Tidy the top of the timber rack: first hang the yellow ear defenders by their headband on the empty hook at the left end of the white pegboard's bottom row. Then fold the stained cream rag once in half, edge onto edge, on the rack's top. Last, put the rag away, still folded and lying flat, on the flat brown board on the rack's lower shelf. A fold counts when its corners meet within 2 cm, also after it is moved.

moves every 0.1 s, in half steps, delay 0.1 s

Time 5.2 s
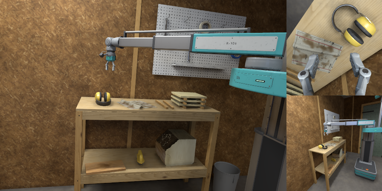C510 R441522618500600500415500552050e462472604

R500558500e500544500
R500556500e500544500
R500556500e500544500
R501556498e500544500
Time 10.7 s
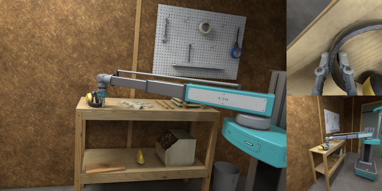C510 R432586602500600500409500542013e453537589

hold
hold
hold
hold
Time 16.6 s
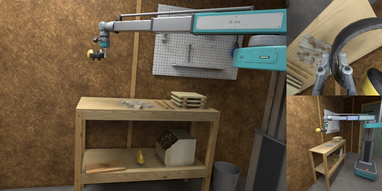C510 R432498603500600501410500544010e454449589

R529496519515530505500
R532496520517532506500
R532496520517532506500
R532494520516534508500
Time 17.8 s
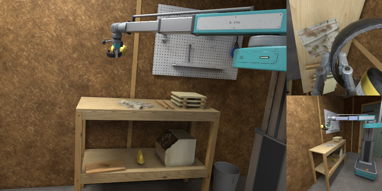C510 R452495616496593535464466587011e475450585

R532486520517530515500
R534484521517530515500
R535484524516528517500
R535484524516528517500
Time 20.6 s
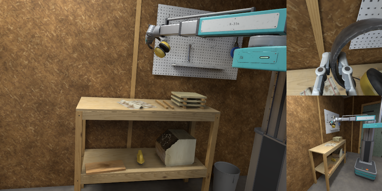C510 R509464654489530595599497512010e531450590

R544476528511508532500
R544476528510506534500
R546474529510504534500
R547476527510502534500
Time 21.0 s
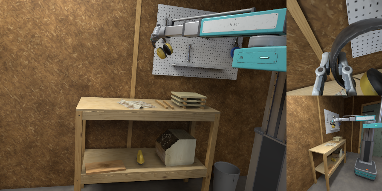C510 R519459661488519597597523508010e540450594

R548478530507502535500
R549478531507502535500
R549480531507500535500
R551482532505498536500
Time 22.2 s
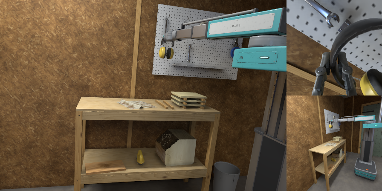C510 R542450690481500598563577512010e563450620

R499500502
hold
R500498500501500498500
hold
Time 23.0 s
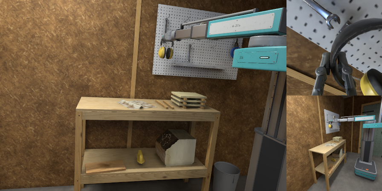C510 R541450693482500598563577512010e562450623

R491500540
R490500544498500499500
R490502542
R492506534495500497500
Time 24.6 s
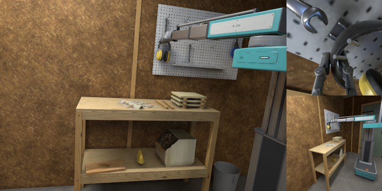C510 R538456708482513598565576502015e558450638

hold
R502500496
R505500476
R510500452500500500493
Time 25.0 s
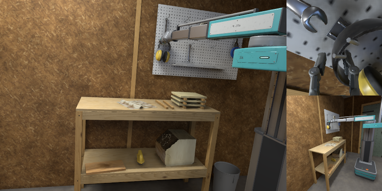C510 R538456707482513597565576502026e558450638

R515498423500498500500
R516500403499496497500
R507504394496498494500
R492512398494500490500
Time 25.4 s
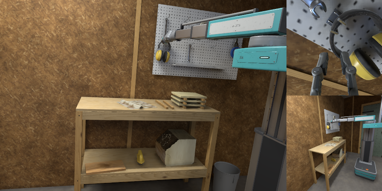C510 R541456689480513597566575503019e562450623

R463526422488500483500
R437540447483502476500
R424546469478502472500
R422546482475500470500
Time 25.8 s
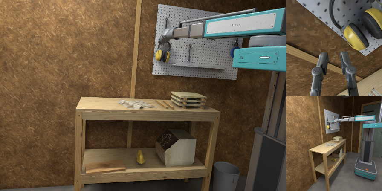C510 R532462673484526595576565495019e555450606

R427546486474496472500
R431546486473494473500
R433544487473494473500
R435542488473492473500
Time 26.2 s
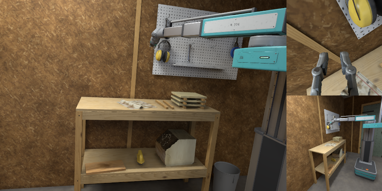C510 R516472670489546588588545487019e538450607

R437542487474490476500
R440540486473488478500
R442538487473486478500
R441536489473484478500
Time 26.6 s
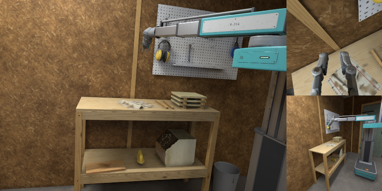C510 R502481667493564576596525488019e523450610

R443534490473484478500
R444532488472482480500
R444530486473482482500
R448528488472482484500
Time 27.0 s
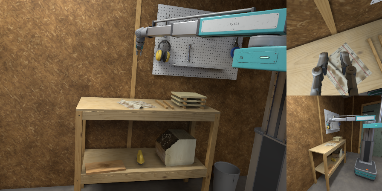C510 R489488664495579561600508497019e510450616

R447526490472480484500
R447522490474478485500
R448520488473476487500
R448518488473476487500
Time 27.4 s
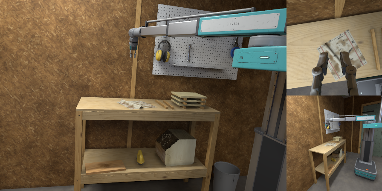C510 R478494662497590543599497513019e498450622

R450516489474476489500
R452514490473476491500
R452510490473474491500
R452508490474474494500
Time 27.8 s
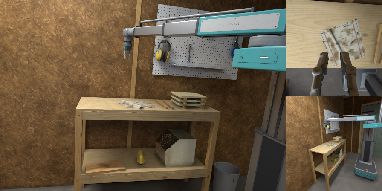C510 R467497659498597523594494532019e486450629

R452508488474474494500
R454506489476474495500
R461502492479478497500
R474500494485484499500
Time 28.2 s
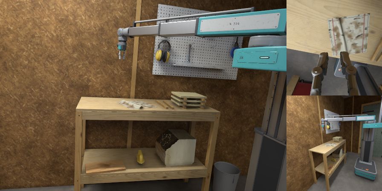C510 R456499657500600505586498551019e475450636

R488498497
R496498498
R500498500500500500500
hold
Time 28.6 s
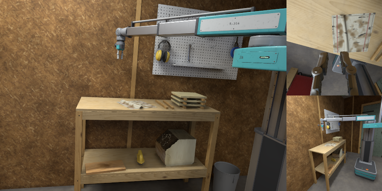C510 R454498656500600500583500556019e472450639

hold
R500504500
R500510500e500512500
R500520500e500520500
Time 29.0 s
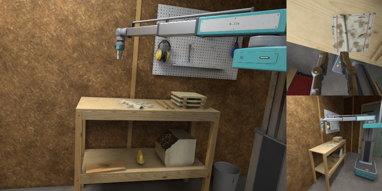C510 R454499656500600500583500556019e472450639

R500526500e500528500
R500534500e500534500
R500542500e500540500
R500548500e500544500
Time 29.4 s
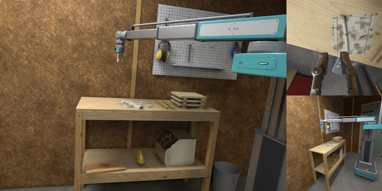C510 R454506656500600500583500556019e472455639

R500554500e500544500
R500558500e500544500
R500554500e500544500
R500556500e500544500
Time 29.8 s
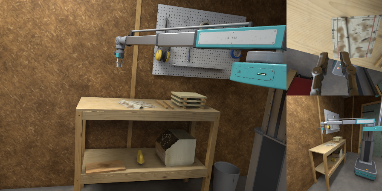C510 R454516656500600500583500556019e472466639

R500558500e500544500
R500556500e500544500
R500556500e500544500
R500556500e500544500
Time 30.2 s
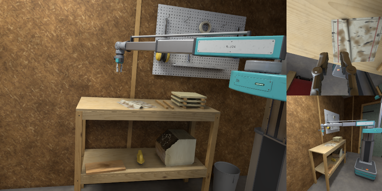C510 R454526656500600500583500556019e471476639

R502556501e502544501
R502556501e502544501
R500556500e500544500
R500558500e500544500
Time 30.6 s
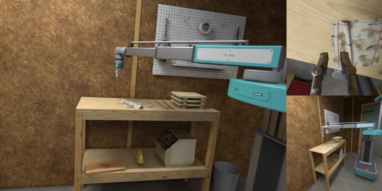C510 R454536656500600500583500556019e472486639

R501558498e500544500
R501558498e500544500
R500556500e500544500
R500556500e499544502
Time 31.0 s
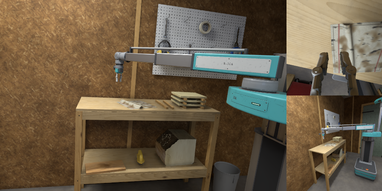C510 R454546656500600500583500556019e472496639

R500556500e499544502
R500556500e499544502
R500558500e499544502
R500558500e499544502
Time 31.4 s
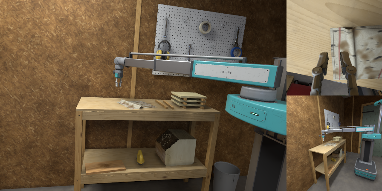C510 R454556656500600500583500556019e472506639

R500556500e500544500
R500556500e499544502
R500556500e500544500
R500556500e500544500
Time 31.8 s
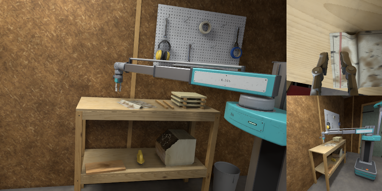C510 R454566656500600500583500556019e472516639

R500552500e500544500
R500548500e500544500
R500538500e500540500
R500526500e500528500
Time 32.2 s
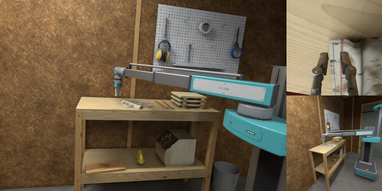C510 R454576656500600500583500556019e472526639

R500514500e500514500
R500506500
hold
hold
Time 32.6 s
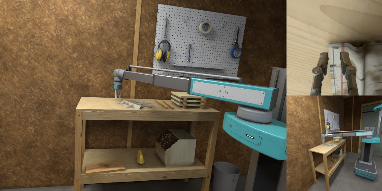C510 R454579656500600500583500556020e472530639

R500498491
R502498483
R503498486
R502500496
hold
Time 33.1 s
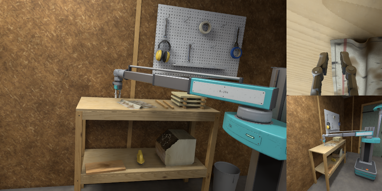C510 R454578654500600500583500556019e472529636

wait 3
R500500500
R500502500
R500504500
R500504500
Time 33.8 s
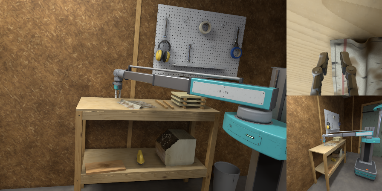C510 R454579654500600500583500556019e472530637

R500504500
R500506500
R500508500
R500508500
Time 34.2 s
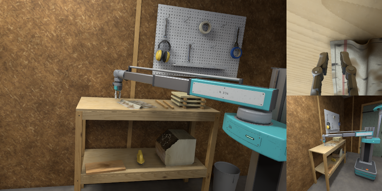C510 R454580654500600500583500556019e472531637

R500508500
R500508500
R500508500
R500508500
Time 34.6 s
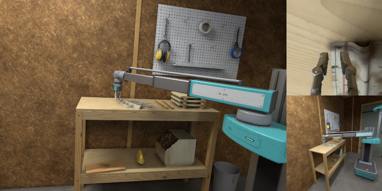C510 R454582654500600500583500556019e472533637

R500510500
R500510500
R500510500
R500510500
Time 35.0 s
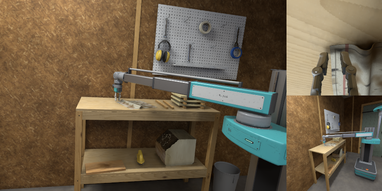C510 R454584654500600500583500556019e472535637

R500510500
R500510500
R501508498
R500508500
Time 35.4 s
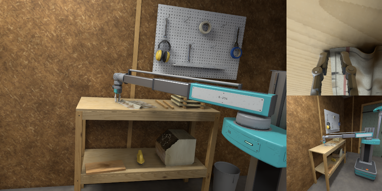C510 R454586654500600500583500556019e472537637

R500508500
R500500500e500500500
hold
hold
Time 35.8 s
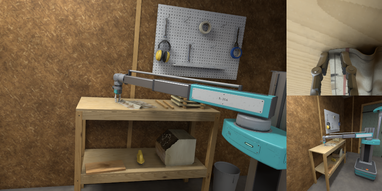C510 R454587654500600501583499556020e472538637

hold
hold
R500500500500500500481
hold
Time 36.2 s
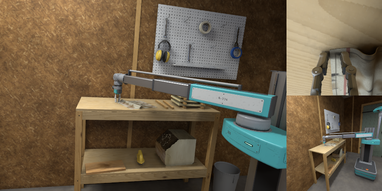C510 R454587654500600500583500556020e472538636

hold
hold
hold
hold
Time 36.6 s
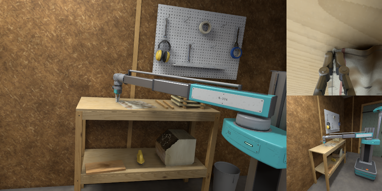C510 R454587654500600501583500556002e472538636

hold
hold
R500500500496500507500
R502498501490500515500
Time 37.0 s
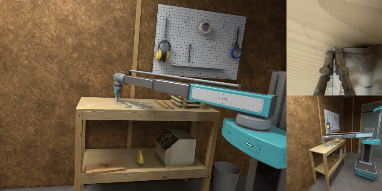C510 R454587654500600500583500556002e472538636

R506496505486500524500
R508494506483500530500
R511488505481500533500
R512484508480500532500
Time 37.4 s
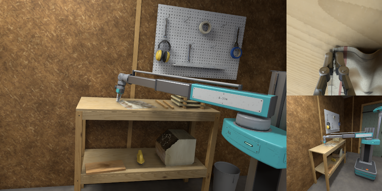C510 R455586655481598489581522555002e480538641

R515478510480500532500
R518474513481500533500
R522470515481500533500
R525466517482500531500
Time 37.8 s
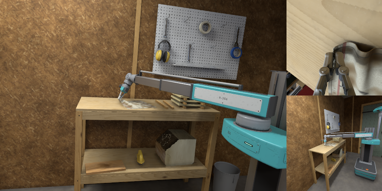C510 R459581657458587476572548550002e493538649

R529462519481500531500
R534460521480500532500
R541456529481500533500
R546454534482500531500
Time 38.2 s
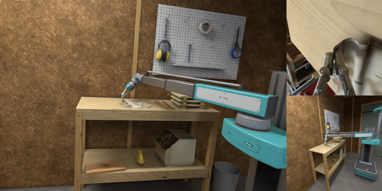C510 R466573662439570464558571541002e508538658

R555456538483498530500
R562464542486500524500
R567484546494500508500
R567506549503500495500
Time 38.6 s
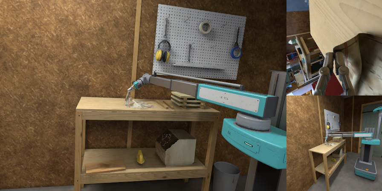C510 R478564671427553458543584532002e525538668

R564528547511500483500
R558542542515500474500
R547546532518500469500
R535546524519500467500
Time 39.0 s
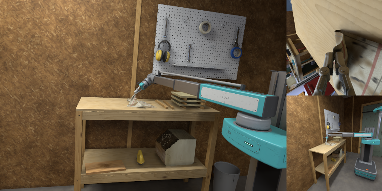C510 R492571680435567463554574539002e534538676

R524544519519500467500
R518540513520500468500
R512534508520500468500
R508528506519500467500
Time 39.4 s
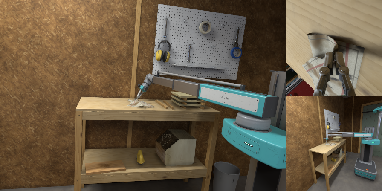C510 R497580684454585474570553548002e532538675

R505522504515500474500
R502514501511500481500
R500506500
R500502500502500496500
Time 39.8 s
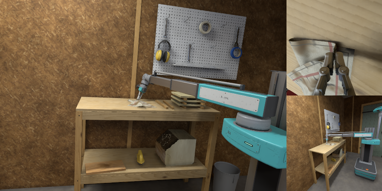C510 R498584685470594483577535553002e525538672

hold
hold
hold
R507500504
R514500507500500500514
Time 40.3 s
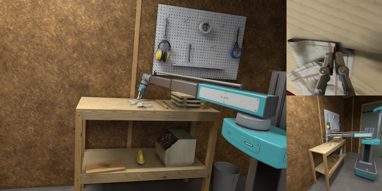C510 R498584685470594483578534553002e525538671

R512500503
hold
R500500500
hold
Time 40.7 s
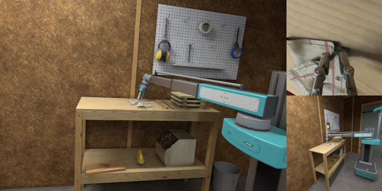C510 R500584685471594483578534553016e526538672

hold
R500498500499500502500
R500496500496500507500
R502490501491500513500
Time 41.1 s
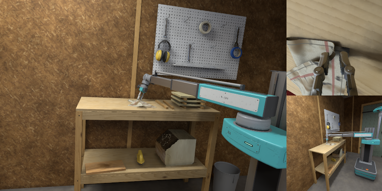C510 R500584685469594482577535553016e527538672

R502484501488500521500
R501476498485500526500
R497474483482504527500
R490474466480508522505
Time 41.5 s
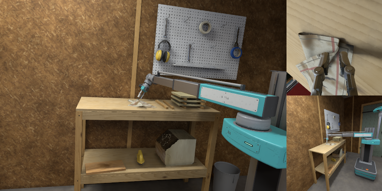C510 R500580685455585474570552548016e533538676

R477482438482514509500
R468490415484520501500
R465494403484522497500
R467498404483522494500
